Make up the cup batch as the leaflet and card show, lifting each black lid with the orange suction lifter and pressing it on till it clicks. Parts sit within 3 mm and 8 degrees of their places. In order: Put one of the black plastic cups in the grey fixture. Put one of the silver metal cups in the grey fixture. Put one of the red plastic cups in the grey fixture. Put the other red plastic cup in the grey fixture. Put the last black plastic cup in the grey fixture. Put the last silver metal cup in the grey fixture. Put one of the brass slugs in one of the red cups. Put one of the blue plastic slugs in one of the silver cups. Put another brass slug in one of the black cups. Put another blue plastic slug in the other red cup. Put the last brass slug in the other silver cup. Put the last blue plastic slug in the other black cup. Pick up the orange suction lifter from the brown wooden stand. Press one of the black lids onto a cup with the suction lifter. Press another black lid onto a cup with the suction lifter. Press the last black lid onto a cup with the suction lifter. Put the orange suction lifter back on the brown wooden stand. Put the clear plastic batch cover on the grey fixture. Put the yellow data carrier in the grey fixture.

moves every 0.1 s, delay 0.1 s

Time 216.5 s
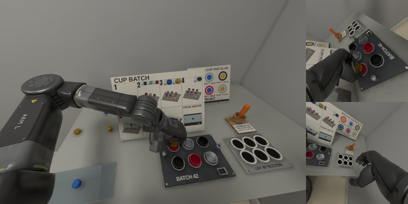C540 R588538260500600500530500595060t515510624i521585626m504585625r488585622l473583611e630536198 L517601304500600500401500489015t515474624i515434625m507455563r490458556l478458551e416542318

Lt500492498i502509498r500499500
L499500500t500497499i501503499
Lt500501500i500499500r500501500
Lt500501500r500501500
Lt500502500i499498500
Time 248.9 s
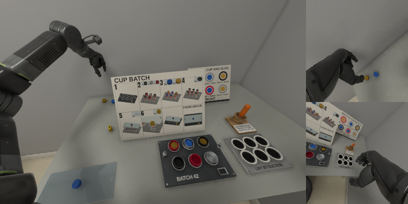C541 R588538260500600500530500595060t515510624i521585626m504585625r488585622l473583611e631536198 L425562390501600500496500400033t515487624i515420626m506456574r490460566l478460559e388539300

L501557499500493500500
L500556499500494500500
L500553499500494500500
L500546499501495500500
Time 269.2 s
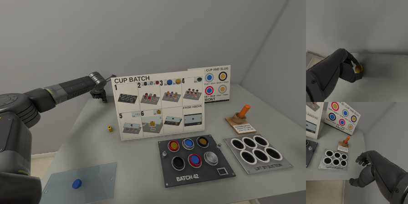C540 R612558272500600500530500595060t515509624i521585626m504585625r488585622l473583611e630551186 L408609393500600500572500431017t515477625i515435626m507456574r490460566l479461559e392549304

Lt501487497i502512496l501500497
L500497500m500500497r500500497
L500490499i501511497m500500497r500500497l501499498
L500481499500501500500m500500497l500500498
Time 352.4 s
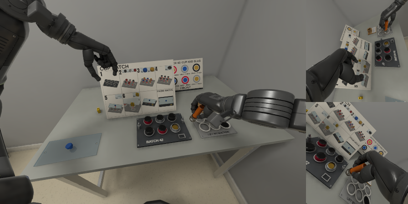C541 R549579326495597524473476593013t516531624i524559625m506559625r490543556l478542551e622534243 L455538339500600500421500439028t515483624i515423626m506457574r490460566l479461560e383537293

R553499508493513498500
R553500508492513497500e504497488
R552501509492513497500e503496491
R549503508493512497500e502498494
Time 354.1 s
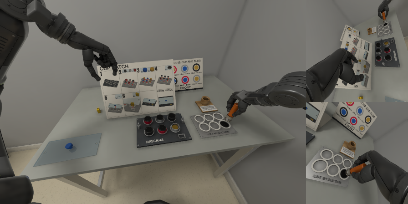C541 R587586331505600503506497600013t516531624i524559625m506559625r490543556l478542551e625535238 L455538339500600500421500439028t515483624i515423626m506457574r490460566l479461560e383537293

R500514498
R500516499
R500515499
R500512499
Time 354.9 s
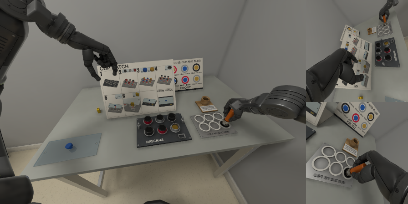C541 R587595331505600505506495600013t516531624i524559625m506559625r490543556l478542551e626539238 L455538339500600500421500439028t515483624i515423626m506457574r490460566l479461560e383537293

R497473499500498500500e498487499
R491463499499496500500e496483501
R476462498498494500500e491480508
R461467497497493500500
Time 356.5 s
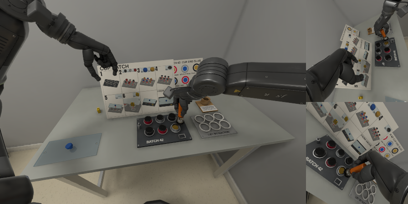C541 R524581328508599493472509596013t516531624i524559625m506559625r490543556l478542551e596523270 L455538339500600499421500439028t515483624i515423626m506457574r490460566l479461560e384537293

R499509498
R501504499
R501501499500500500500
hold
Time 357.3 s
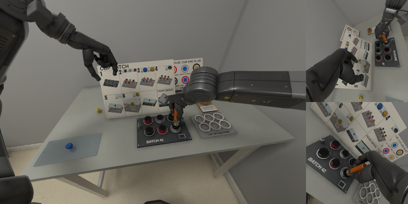C541 R522586328507599493471509595013t516531624i524559625m506559625r490543556l478542551e596525270 L455538339500600500421500439028t515483624i515423626m506457574r490460566l479461560e384537293

R501504500499500501500
R501502501502500501500
R501501499505500502500
R502501495508500503500
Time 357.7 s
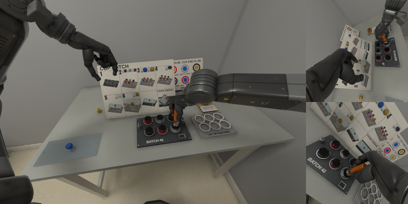C541 R523587329505600494471507595013t516531624i524559625m506559625r490543556l478542551e597527270 L455538339500600499421500439028t515483624i515423626m506457574r490460566l479461560e384537293

R503501493509500503500
R502502492507500502500e508500494
R501504494504500501500e504500497
R501506497e501502500
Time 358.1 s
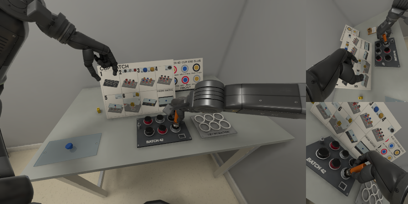C541 R523589327502600504471497596013t516531624i524559625m506559625r490543556l478542551e600527268 L455538339500600500421500439028t515483624i515423626m506457574r490460566l479461560e383537293

R501507498t500522492i497488495
R501507498
R501507498
R501506498
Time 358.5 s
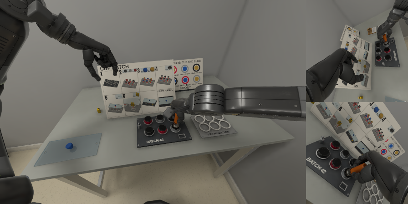C541 R523589327502600505471496596013t515531624i523558625m506559625r490543556l478542551e600528268 L455538339500600500421500439028t515483624i515423626m506457574r490460566l479461560e384537294

R501501499
R501494498
R501489498
R501486498
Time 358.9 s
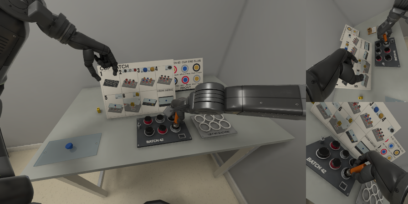C541 R523588327502600504471497596013t515531624i523558625m506559625r490543556l478542551e600527267 L455538339500600499421500439028t515483624i515423626m506457574r490460566l479461560e384537293

R501488499
R501492499
hold
hold
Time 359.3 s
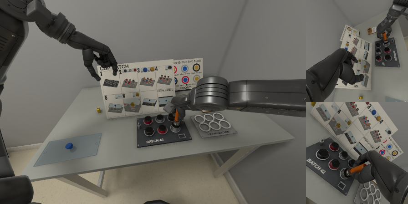C541 R523585327503600504471497596013t515531624i523558625m506559625r490543556l478542551e600525267 L455538339500600500421500439028t515483624i515423626m506457574r490460566l479461560e384537293

hold
R500503500
R499507500
R499510500
R501508499502500500500
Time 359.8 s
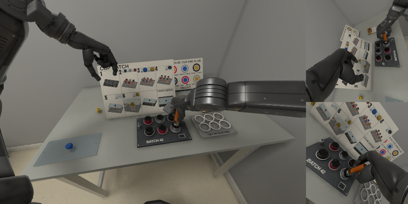C541 R523587327502600504471497596013t515531624i523558625m506559625r490543556l478542551e600527268 L455538339500600500421500439028t515483624i515423626m506457574r490460566l479461560e384537293

R503506494508500502500
R505504489514500505500
R505503486518500506500
R505504485519500506500
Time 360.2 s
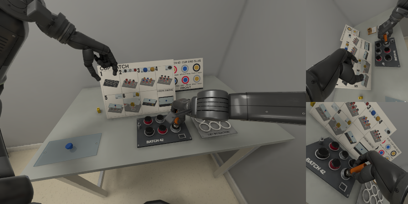C541 R524589325499599517472483594013t515531624i523558625m506559625r490543556l478542551e606531265 L455538339500600500421500439028t515483624i515423626m506457574r490460566l479461560e384537293

R504505485519500506500t502523492i498489496
R504505487517500506500e515527492
R503500491511500504500e510516494
R502494495e504501496
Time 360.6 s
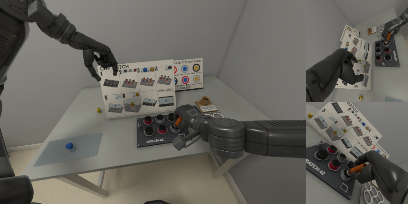C541 R525589322491591541474458587013t515531624i524559625m506560625r490543556l478542551e612540262 L455538339500600500421500439028t515483624i515423626m506457574r490460566l479461560e384537294

R501488499500501500500
R501481500499502500500
R504474503497505500500
R510468509496508500500
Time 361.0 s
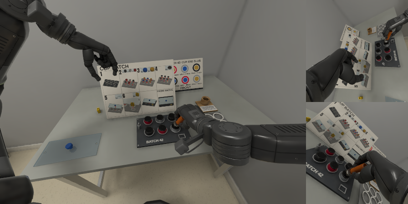C541 R525584321492591542476458587013t515531624i524559625m506560625r490543556l478542551e611534260 L455538339500600499421500439028t515483624i515423626m506457574r490460566l479461560e383537293

R520469520494510501500
R529474530493511501500
R536483536492512501500
R538491538492513500500t503522492e497491499
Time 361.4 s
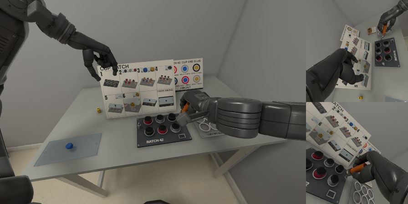C541 R534573330496594534489466593013t515531624i524559625m506560625r490543556l478542551e611527258 L455538339500600500421500439028t515483624i515423626m506457574r490460566l479461560e384537294

R539496540492513500500
R538497540493513500500
R539498540493513500500
R539499539493513500500
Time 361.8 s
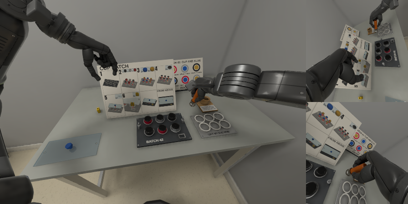C541 R550572346501597523507477597013t515531624i524559625m506560625r490543556l478542551e608526260 L455538339500600500421500439028t515483624i515423626m506457574r490460566l479461560e383537293

R539499539493513500500
R538499539493512500500
R538500539493512500500
R536502537493512500500
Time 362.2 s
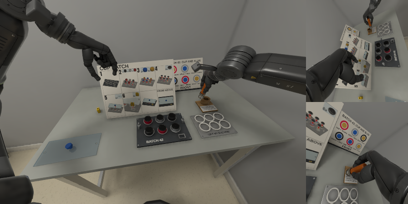C541 R565572362503599512523488596013t515531624i524559625m506560625r490543556l478542551e601528267 L455538338500600500421500439028t515483624i515423626m506457574r490460566l479461560e383537293

R531507531494511500500
R525511524495509500500
R516514515497506500500
R508512507499504499500
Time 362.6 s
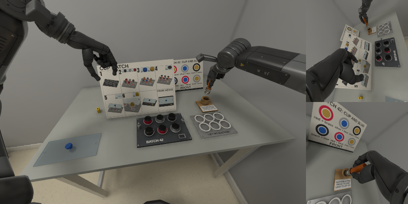C541 R577576374504600502537497593013t515531624i524559625m506560625r490543556l478542551e592532275 L455538338500600500421500439028t515483624i515423626m506457574r490460566l479461560e383537293

R503508501500502499500
R501503499
R500501499
hold
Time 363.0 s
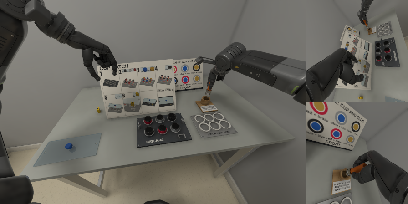C541 R578579375504600501539497592013t515531624i524559625m506560625r490543556l478542551e592533276 L455538338500600500421500439028t515483624i515423626m506457574r490460566l479461560e383537293

hold
R501499499
hold
R501502498
R501508497502501499500
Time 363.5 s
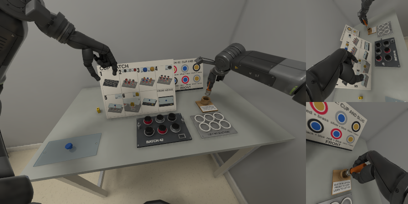C541 R578579375504600502539497592013t515531624i524559625m506560625r490543556l478542551e592534276 L455538338500600500421500439028t515483624i515423626m506457574r490460566l479461560e383537293

R501514497502501498500
R501516498
R500516499
R501516499
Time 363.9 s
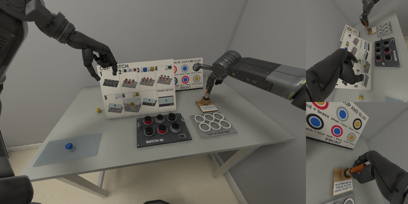C541 R578586375506600503540495592013t515531624i524559625m506560625r490543556l478542551e593536276 L455538338500600500421500439028t515483624i515423626m506457574r490460566l479461560e383537293

R501516498
R501516498
R500514499
R500511499
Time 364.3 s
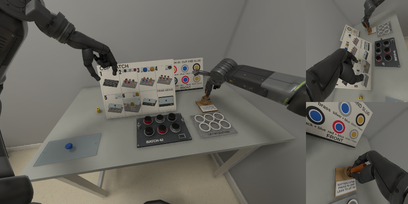C541 R578593375506600503540495592013t515531624i524559625m506560625r490543556l478542551e593539276 L455538338500600500421500439028t515483624i515423626m506457574r490460566l479461560e383537293

R500506499
R501503498
hold
hold
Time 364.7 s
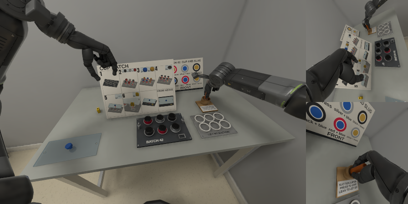C541 R578595375506600503540495592013t515531624i524559625m506560625r490543556l478542551e594540276 L455538338500600500421500439028t515483624i515423626m506457574r490460566l479461560e383537293

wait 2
Lt500503501i501495501m499500504
Lt500512501i503486501m499495522
Lt500521500i505479500m499472543
Lt500524498i506480498m500448543
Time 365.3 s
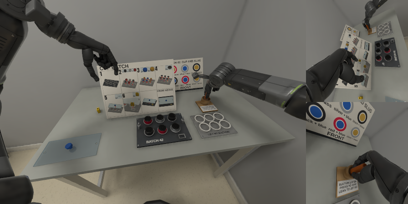C541 R578595375506600503540495592013t515531624i524559625m506560625r490543556l478542551e594540276 L455538338500600500421500439050t515495625i518409627m505451600r490460566l479461560e383537293

Lt500518498i506486498m499445526
R500499499 Li504492498m502463507
hold
hold
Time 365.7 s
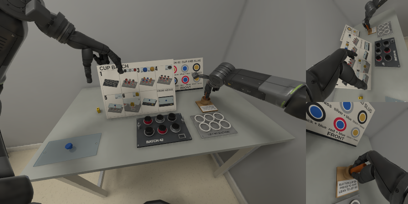C541 R578595375506600503540495592013t515531624i524559625m506560625r490543556l478542551e594540276 L455538338500600500421500439096t515512623i524395624m506395625r490460566l479461560e383537293

hold
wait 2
Rt502512497i499493498m500493497 L496503496t500490502i500508501m500505500
R501497499t500501500i500499500m500499500 L491508493500498500500t500484502i500514501m500511500
Rt500499500i500501500m500501500 L484515489500497500500t500484501i500514501m500512500
